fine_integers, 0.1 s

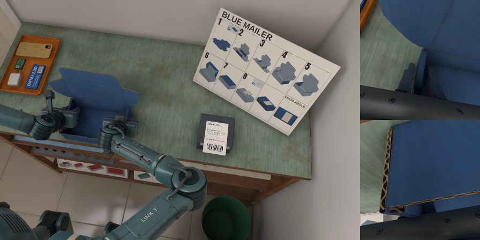R 535 -145 23, 64 2 -77, -4 100 -1, 9. L 528 63 37, 65 5 -76, 3 -100 -3, 24. Base. Camera 156 -402 984, 40 7 -92, 19 -98 1
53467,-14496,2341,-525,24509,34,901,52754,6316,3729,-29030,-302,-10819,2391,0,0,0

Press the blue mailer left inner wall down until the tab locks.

53541,-14570,2251,-595,24414,4,0,51866,6488,6142,-28905,-337,-11031,2391,16,15,5
